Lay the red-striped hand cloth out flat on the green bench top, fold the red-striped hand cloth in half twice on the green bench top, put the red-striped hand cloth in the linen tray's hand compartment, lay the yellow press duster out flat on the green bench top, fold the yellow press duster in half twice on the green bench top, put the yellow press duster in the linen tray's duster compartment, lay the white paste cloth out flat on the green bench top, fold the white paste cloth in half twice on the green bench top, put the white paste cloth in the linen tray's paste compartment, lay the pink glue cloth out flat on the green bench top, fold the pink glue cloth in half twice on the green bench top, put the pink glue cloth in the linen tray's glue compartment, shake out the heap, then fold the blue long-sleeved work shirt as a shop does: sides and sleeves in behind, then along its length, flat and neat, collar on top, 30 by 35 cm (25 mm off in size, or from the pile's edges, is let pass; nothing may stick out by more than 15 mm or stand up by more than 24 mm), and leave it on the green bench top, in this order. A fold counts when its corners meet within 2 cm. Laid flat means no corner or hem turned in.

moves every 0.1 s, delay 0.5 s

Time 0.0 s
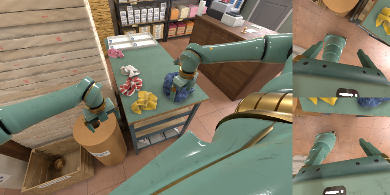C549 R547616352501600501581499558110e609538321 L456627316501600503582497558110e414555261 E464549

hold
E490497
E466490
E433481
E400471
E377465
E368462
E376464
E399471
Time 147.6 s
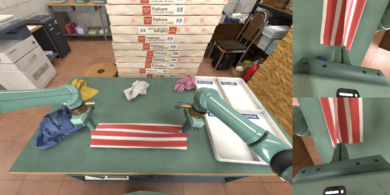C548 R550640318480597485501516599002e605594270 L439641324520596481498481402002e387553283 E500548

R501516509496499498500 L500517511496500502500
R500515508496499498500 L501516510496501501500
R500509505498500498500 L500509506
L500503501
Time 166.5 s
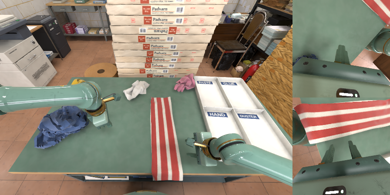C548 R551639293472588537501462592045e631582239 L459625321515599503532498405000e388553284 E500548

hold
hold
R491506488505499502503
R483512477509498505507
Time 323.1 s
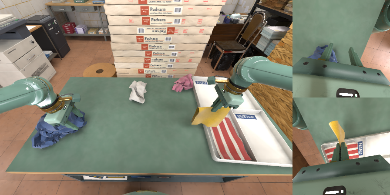C548 R579610329486599502506499600003e632544273 L430619320519598505498506400050e373554259 E500548

B500446499
B500450499
B500455500
B500461500
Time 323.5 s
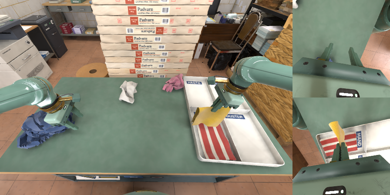C548 R579610329486599502506499600003e634544273 L430618319519598505498506400050e376554259 E500548

B500469500
B500478500
B500488500
hold
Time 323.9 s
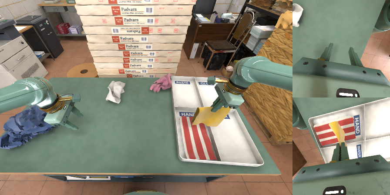C548 R579611329485599502506499600003e630545273 L430618319519598505498506400050e372554259 E500548

hold
hold
hold
hold
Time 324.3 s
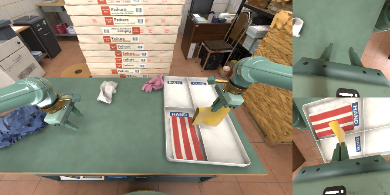C548 R579611329485599502506499600003e630545273 L430618319519598505498506400050e372554259 E500548

hold
hold
hold
hold
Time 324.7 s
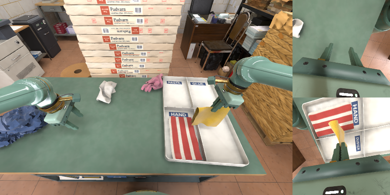C548 R579610329486599502506499600003e631545273 L430619320519598505498506400050e373554259 E500548

R511502506
R521503512
R526504515501501500500
R526505515
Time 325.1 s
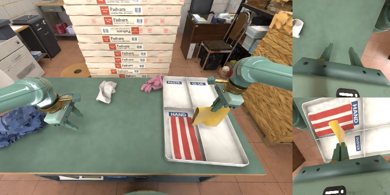C548 R579610329486599502506499600003e631545273 L430618319519598505498506400050e373554259 E500548

R525505513
R524505512501501499500
R525505513
R524506513501501500500
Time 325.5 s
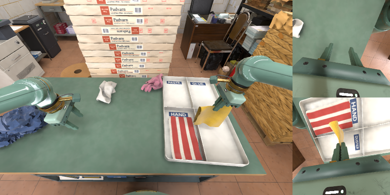C548 R585611332485599501506499600003e631545272 L430618319519598505498506400050e373554259 E500548

R516512511502501500500
R506518507503500499500
R500521506503500499500
R499522504503500500500
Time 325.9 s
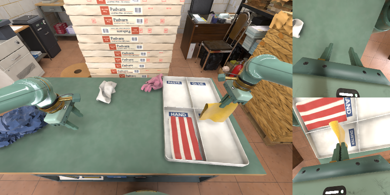C548 R594614338486599503507498600003e631546272 L430618319519598505498506400050e373554259 E500548

R499519498504500500500
R499516492506500500500
R499514489507500499500
R500514489507500499500
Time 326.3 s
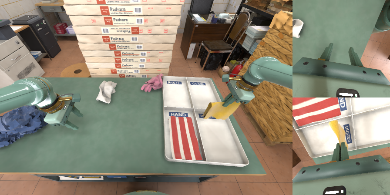C548 R601619342486599505507496600003e630549273 L430618319519598505498506400050e373554259 E500548

R500512488508500500500
R500510487508500500500
R499508485508500500500
R499508485508500500500
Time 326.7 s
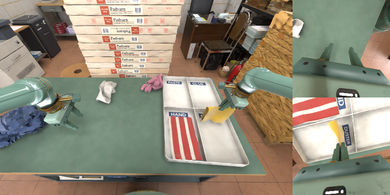C548 R600628341486598512507489599003e632553270 L430618319519598505498506400050e373554259 E500548

R499508486508500500500
R498509486507500500500
R498509486507500499500
R499508487507500499500
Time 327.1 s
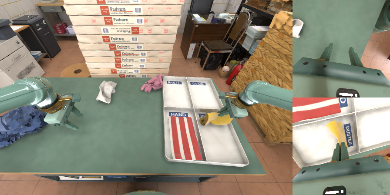C548 R600633336487596524507477597003e635553262 L430618319519598505498506400050e373554259 E500548

R499507488506500500500
R499507489506500500500
R499508489507500500500
R500508488507500499500
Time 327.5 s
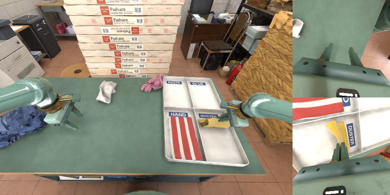C548 R600637330488593534507466594003e638553255 L430618319519598505498506400050e373554259 E500548

R499507487507500499500
R499507488506500500500
R500508488506500500500
R499509488507500500500
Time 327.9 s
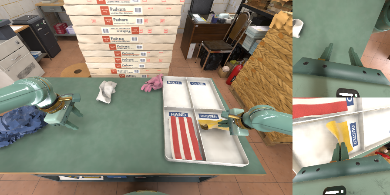C548 R599640326488590542507459591003e639553252 L430618320519598505498506400050e373554259 E500548

R499509488507500499500
R499509488507500499500
R499509488507500500500
R500508489507500500500
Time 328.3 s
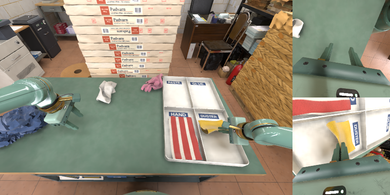C548 R599644321489586550507450586003e640554247 L430618320519598505498506400050e373554259 E500548

R500508489506500499500
R500508489506500499500
R499505493504500500500
hold
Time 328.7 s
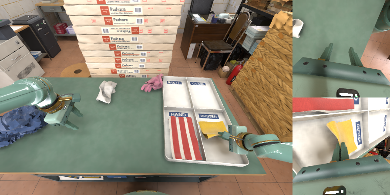C548 R599648316490580558506442581003e641555244 L430618320519598505498506400050e373554259 E500548

hold
hold
R500501498500500500515
R500502496500500500523
